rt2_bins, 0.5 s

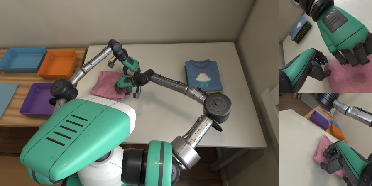R 515 27 820, 3 22 -98, 16 96 22, 25, tips 15 27 124, 21 66 125, 4 67 125, -12 68 122, -28 69 109. L 630 5 823, 4 23 -97, 16 96 23, 24, tips 15 -27 124, 21 -67 125, 4 -66 125, -13 -67 121, -27 -69 109. Base. Camera -1 -209 1642, 53 15 -84, 13 -99 -9

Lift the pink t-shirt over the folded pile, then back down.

0 128 130 111 128 128 128 189 128 128 128 128 128 128 128 128 128 128 128 128 128 128 128 128 129 111 128 128 128 190 128 128 128 128 128 128 128 128 128 128 128 128 128 128 128 128 128 128
